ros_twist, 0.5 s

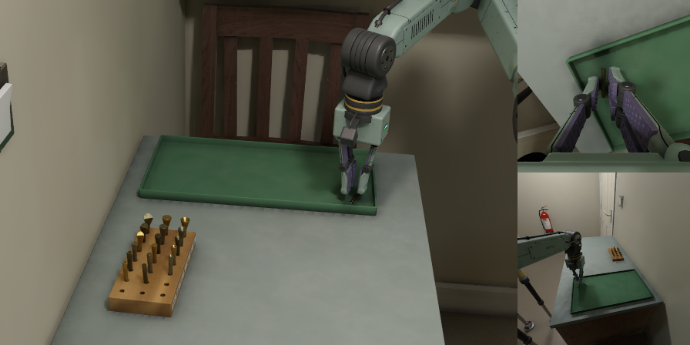R 526 -62 43, -1 -3 -100, 94 -34 0, 13. Base. Camera 635 1270 790, 4 -87 -49, -100 -7 4

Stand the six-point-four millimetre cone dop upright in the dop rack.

twist: {linear: {x: 0.000, y: 0.002, z: -0.017}, angular: {x: 0.00, y: 0.00, z: -0.01}}
gripper: {position: 0.013}
cmd_vel: {linear: {x: 0.000, y: 0.000}, angular: {z: 0.000}}
